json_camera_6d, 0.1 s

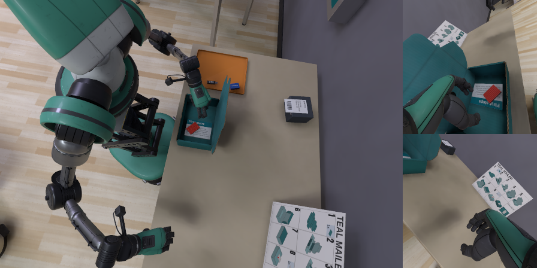R -156 359 743, -4 32 94, 99 -8 7, 38, tips 15 20 125, 21 73 125, 4 73 125, -12 74 122, -28 76 109. L -18 -112 943, -4 35 94, -48 -83 29, 51, tips 15 -14 124, 24 -80 126, 7 -80 126, -10 -40 66, -21 -39 60. Base. Camera 1756, 5 -33 -94
{"right": {"position": [-0.156, 0.359, 0.743], "rotation": [-0.102, -0.942, 0.319, 0.994, -0.083, 0.073], "gripper": 0.038, "thumb": [0.015, 0.020, 0.125], "index": [0.021, 0.073, 0.125], "middle": [0.004, 0.073, 0.125], "ring": [-0.012, 0.074, 0.122], "little": [-0.028, 0.076, 0.109]}, "left": {"position": [-0.018, -0.112, 0.943], "rotation": [-0.879, 0.433, -0.201, -0.476, -0.830, 0.291], "gripper": 0.051, "thumb": [0.015, -0.014, 0.124], "index": [0.024, -0.080, 0.126], "middle": [0.007, -0.080, 0.126], "ring": [-0.010, -0.040, 0.066], "little": [-0.021, -0.039, 0.060]}, "base": [0.000, 0.000, 0.000]}

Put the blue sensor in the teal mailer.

{"right": {"position": [-0.156, 0.358, 0.743], "rotation": [-0.102, -0.942, 0.321, 0.994, -0.083, 0.073], "gripper": 0.038, "thumb": [0.015, 0.021, 0.125], "index": [0.021, 0.074, 0.126], "middle": [0.004, 0.073, 0.125], "ring": [-0.012, 0.074, 0.122], "little": [-0.028, 0.076, 0.109]}, "left": {"position": [-0.007, -0.174, 0.963], "rotation": [-0.903, 0.387, -0.189, -0.428, -0.854, 0.295], "gripper": 0.051, "thumb": [0.015, -0.013, 0.124], "index": [0.024, -0.080, 0.126], "middle": [0.007, -0.079, 0.126], "ring": [-0.010, -0.040, 0.066], "little": [-0.021, -0.039, 0.060]}, "base": [0.000, 0.000, 0.000]}
